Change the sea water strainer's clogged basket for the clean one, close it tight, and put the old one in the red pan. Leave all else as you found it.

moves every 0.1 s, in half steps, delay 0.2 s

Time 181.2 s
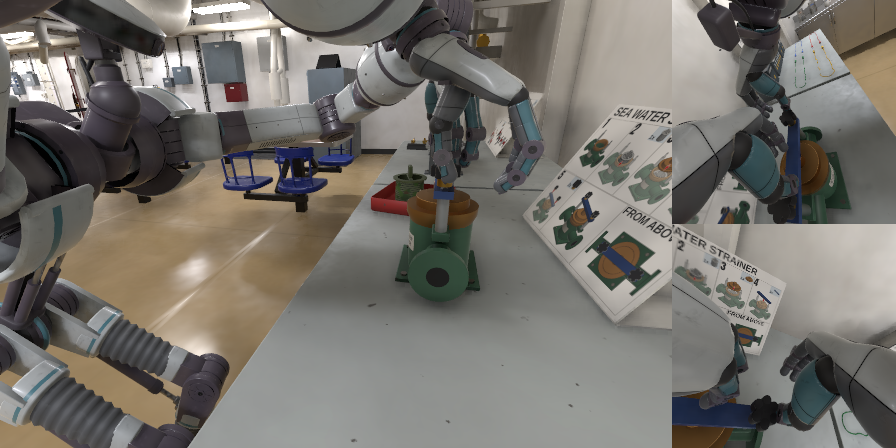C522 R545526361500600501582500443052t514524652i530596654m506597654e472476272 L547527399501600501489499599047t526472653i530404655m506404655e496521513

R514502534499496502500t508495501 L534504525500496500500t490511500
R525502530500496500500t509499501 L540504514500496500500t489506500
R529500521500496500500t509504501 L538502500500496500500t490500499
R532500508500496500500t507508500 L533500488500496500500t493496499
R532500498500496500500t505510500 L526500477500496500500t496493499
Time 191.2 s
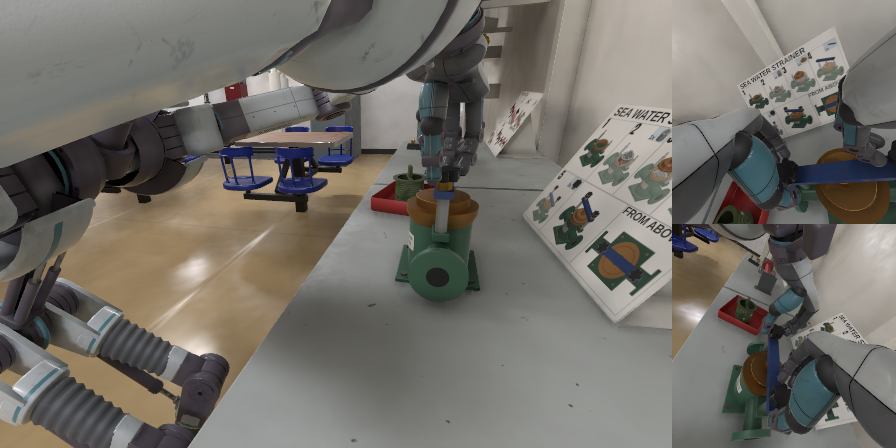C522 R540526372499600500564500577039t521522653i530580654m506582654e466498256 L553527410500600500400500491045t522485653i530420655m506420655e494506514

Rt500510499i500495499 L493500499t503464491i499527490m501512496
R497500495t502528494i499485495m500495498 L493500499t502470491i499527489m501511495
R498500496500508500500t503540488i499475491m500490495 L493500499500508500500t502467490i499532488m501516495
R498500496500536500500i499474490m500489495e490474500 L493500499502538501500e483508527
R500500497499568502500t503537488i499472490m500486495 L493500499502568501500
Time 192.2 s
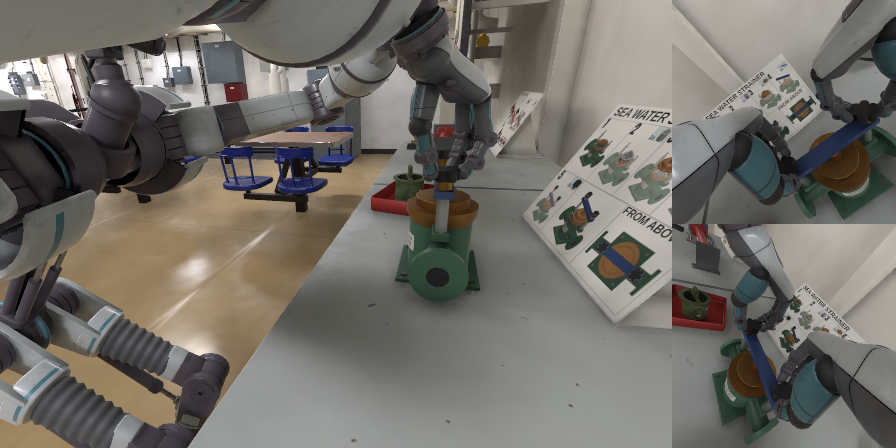C522 R540526373499600502597501525028t516532652i530579654m506582654e467488261 L552527410500600501414500552028t530470652i531418656m505424654e488512524

R497502490497598500500t512535488i498475490 L498502506500598503500t489476493i499524491m501512495
R496502492496600502500t517535489m501481493e545448587 L498502506500600503500t487478493i500524491m501510496
R497500495496584502500e539458580 L498502506499584502500t484480494i501523492m501509496
R499500502494548501500t518533490i499477492m500490496 L498502506499548502500t482482495i500522493m501507497
Rt523532491i499480493 L496502505t479483495i500522493
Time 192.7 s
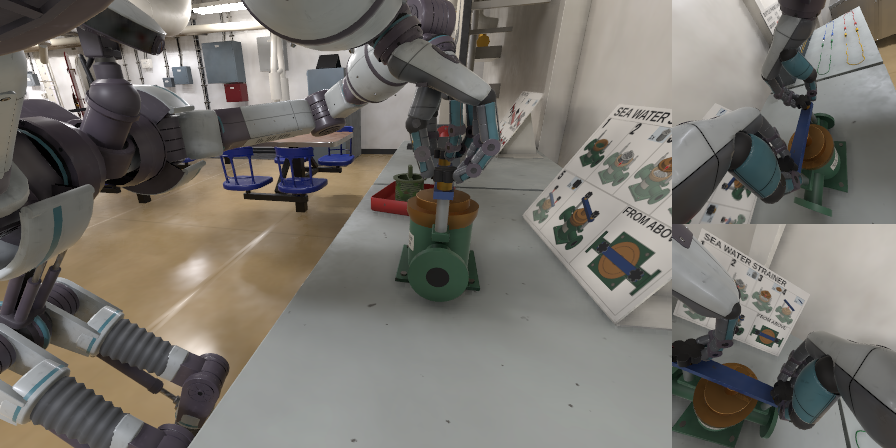C522 R540527371500600503584502446025t510533651i530577654m506578653e477476278 L551527409501600501481499598025t534469652i529421656m505427654e492520519

Rt527530492i498482493m500489496 Lt477484495i500522493
Rt527528492i498483493m500489496 Lt478485495i500521493m502506497
Rt515516498i498490497m500494498 Lt492492499i500512497m501503499
R497498500t501502500i500499500m500499500 L496500505t499499500i500501500m500501500
Rt500499500i499500500m501500500 L496500505t503499500i499500500m499500500
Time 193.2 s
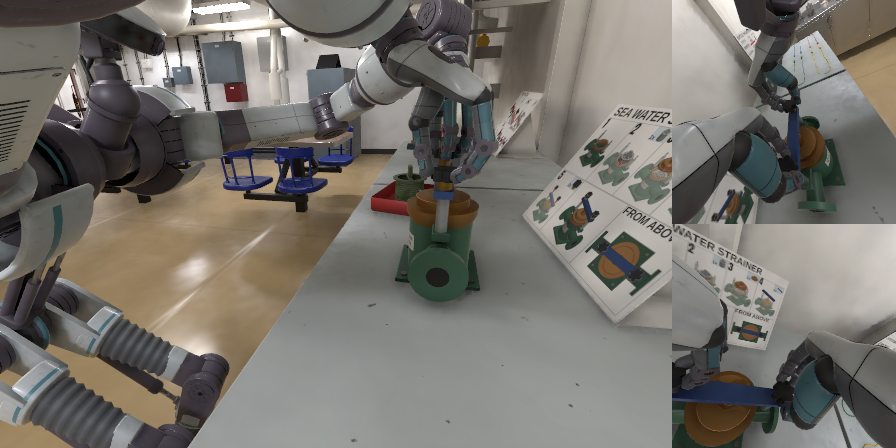C522 R541527371500600501578500438025t507533651i532577654m505579654e478475280 L551527410500600500491500600026t534470652i530420656m505427654e493520518

Ri500501500m500500499 Lm500499500
Rt502499500m500500499 Lt501500499i500501499
Ri500501500m500500499 Li501501499m501499499
R496488499t501496500i499504500m500503500 L496492502t500504500i501498499m500496499
R496468499t509493501i499512499m500508500 L496470502t494508501i500493498m501488499
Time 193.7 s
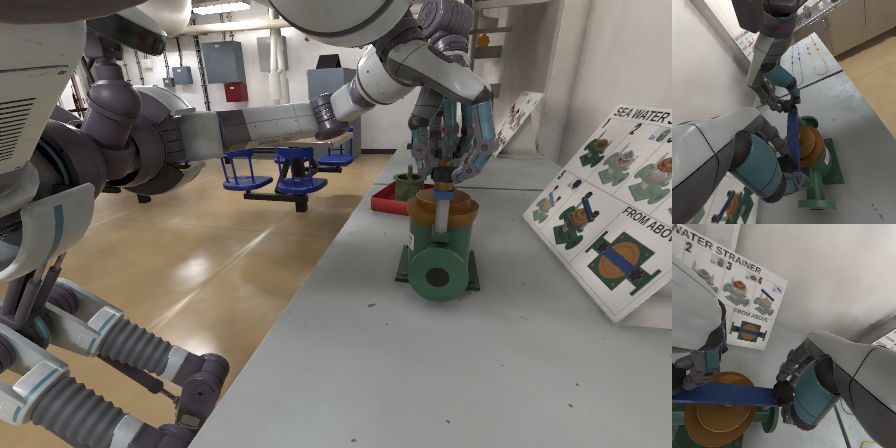C522 R541526371500600501577500436029t506530651i533578655m505582654e478475281 L552527410500600500493500600030t535470652i529416656m504424655e493520518

R491450498500496500500t513490502i499516499m500513500 L493448505500496500500t491511501i500489498m501483499
R484440495500482500500t511491502i498516500m500512501 L489438514500486500500t490512501i500488499m502480500e491462508
R473444486500470500500t506491501i498511500m500510500 L481444531500476500500t493512500i500490500
R459456478500464500500t503491500i499508500m500509500 L468452553500470500500t495511500i500492500m501490501
R447472473500464500500t502495500 L455466572500468500500t497507500m500496501
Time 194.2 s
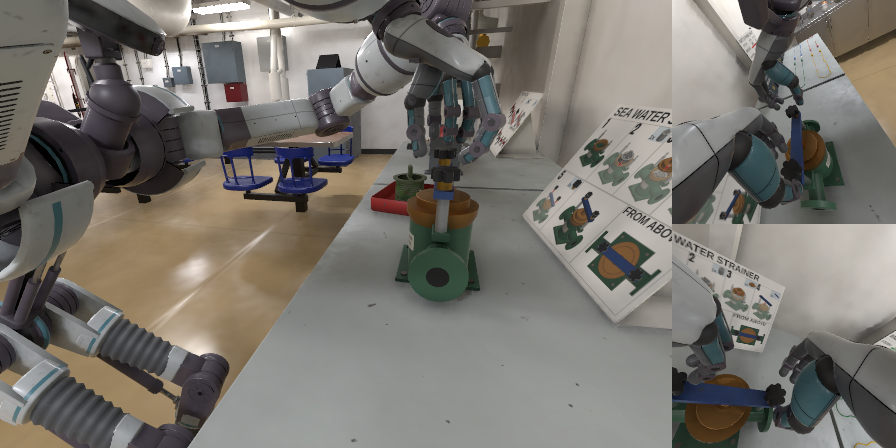C522 R538516371500600501582500442057t519519653i531597654m505596654e473471277 L550517412500600500487500599060t525483653i530403654m506403654e491513520

R441480471500462500500 L451472584500466500500t498502500i500498500
R438486471502462501500 L452480582500466500500t499499500e427490575
R438490468502462501500 L458488572502468501500t500498500e433492564
R439492467502464501500e455546438 L467490558502468501500t500497500e443492552
R442490467502464501500e456548439 L474492546499468502500t500497500
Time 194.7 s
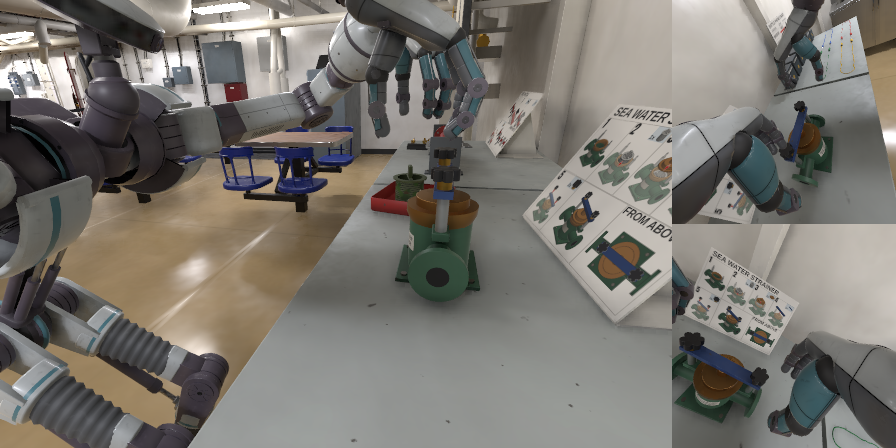C522 R524510364500600500596500473070t521513653i530603654m505603654e460477260 L539509432501600500458500591073t521490653i530397654m506397655e474511538

R447492468500464503500 L480494538500468500500
R453494473500462503500 L482496532502468501500
R461494479502462501500 L487492523500474500500
R468496482502462501500 L493496512500486500500
R479498488500470503500
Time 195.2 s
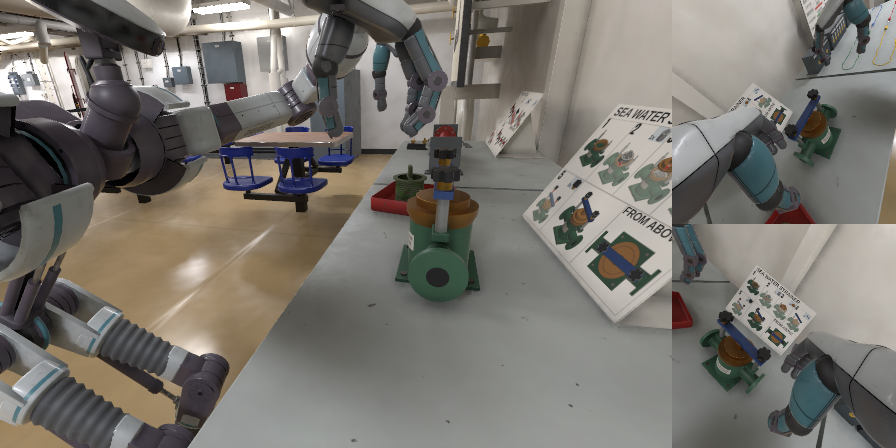C522 R509507356500600500600500506070t521513653i530603654m505603654e448487247 L532507442500600500434500575070t522488653i530397654m506397655e464510546

R489500494500484503500
hold
R502500501
hold
L500500500
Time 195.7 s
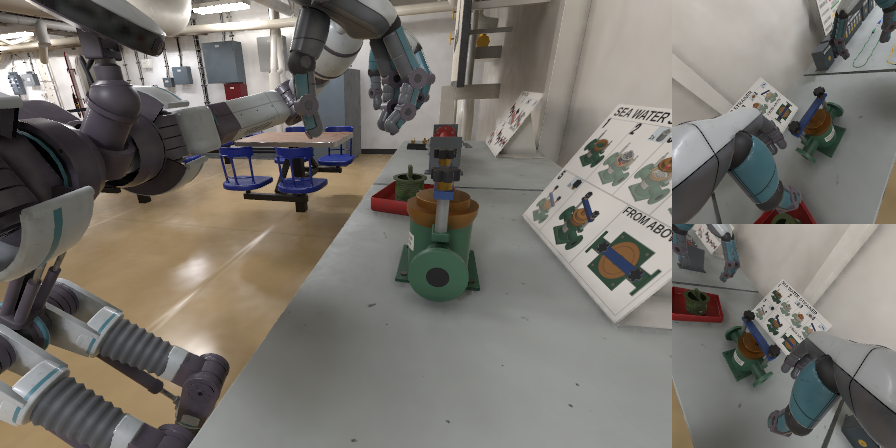C522 R505507354500600500597500524070t521513653i530603654m505603654e445491243 L532507443500600500431500573070t522488653i530397654m506397655e464509547

hold
R501502498
hold
hold
hold
hold
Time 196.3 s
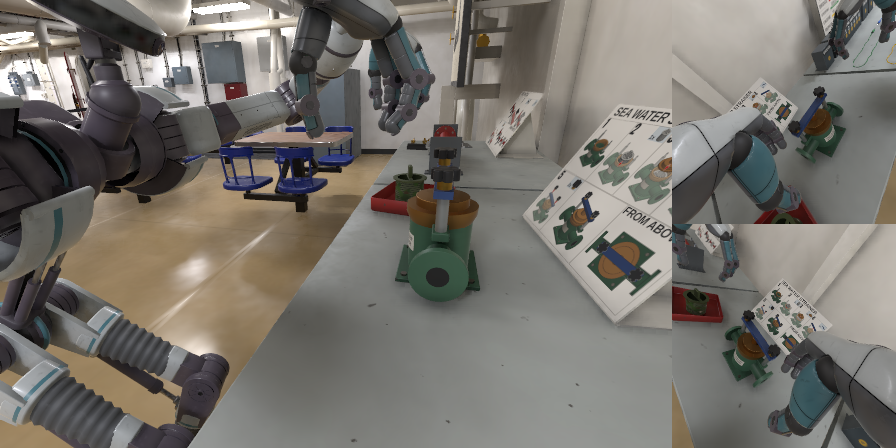C522 R505507354499600501597500523070t521513653i530603654m505603654e445491243 L532507443500600500431500573070t522488653i530397654m506397655e464509547

R502500501
hold
hold
hold
hold
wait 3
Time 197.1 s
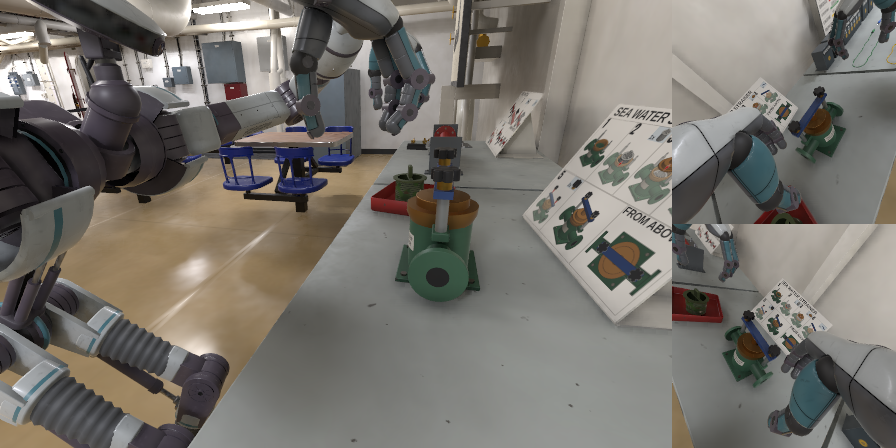C522 R506507354499600501597500523070t521513653i530603654m505603654e445491243 L532507443500600500431500573070t522488653i530397654m506397655e464509547

hold
hold
hold
hold
hold
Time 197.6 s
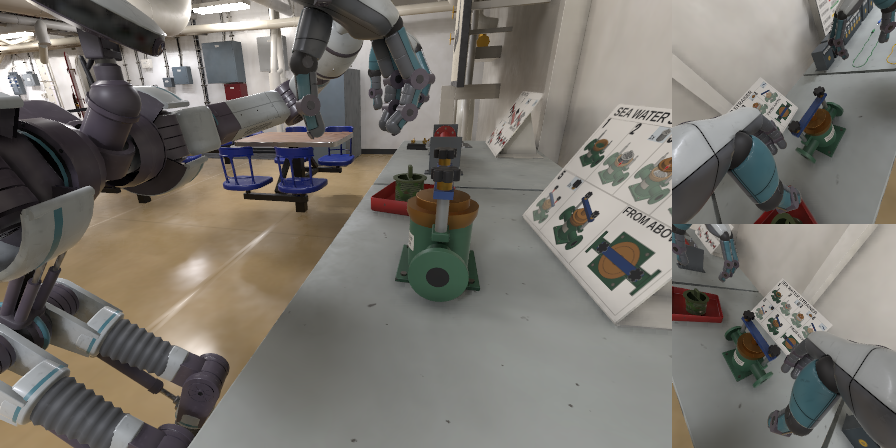C522 R506507354499600501597500523070t521513653i530603654m505603654e445491243 L532507443500600500431500573070t522488653i530397654m506397655e464509547

done
